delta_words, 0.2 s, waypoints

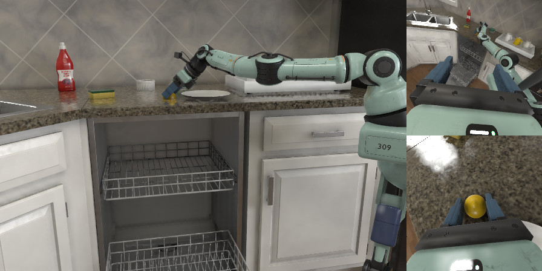R -141 201 1457, -70 68 20, 28 1 96, 50. L 533 -123 709, -67 29 69, 72 2 69, 94. Camera 946, 0 25 97, 100 1 0

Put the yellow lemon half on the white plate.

R up 8 close 3 L right 0
